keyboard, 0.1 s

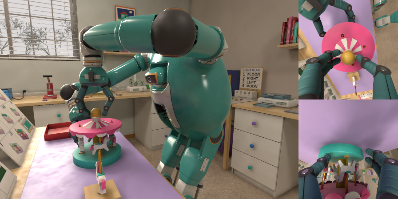R -218 252 628, 53 71 -46, 62 3 78, 85, tips 0 -52 146, 12 50 147, -12 51 147. L -179 131 563, 0 100 0, 100 0 10, 38, tips 0 29 146, 12 -27 147, -12 -27 147. Base. Camera 298, 0 16 99, 100 0 0

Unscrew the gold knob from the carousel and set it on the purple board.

R> x1 L> d1 e13 x1
